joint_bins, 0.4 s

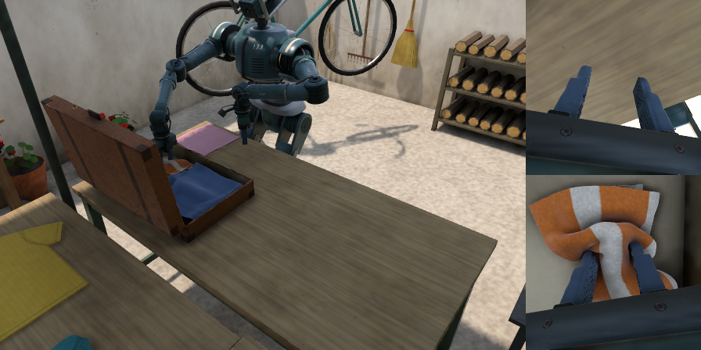R joints 81 3 -106 42 -84 71 -53, 591 -57 35, 2 0 -100, -100 -4 -2, 38. L joints 91 54 -100 125 86 -83 32, 360 192 142, -1 1 -100, -65 -76 0, 49. Torso joints 376. Base. Camera 1440 1313 1013, -60 -57 -56, -67 74 -2

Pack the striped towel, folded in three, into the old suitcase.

128 125 127 125 127 130 129 152 128 128 128 128 128 128 128 113 128 128 128 128
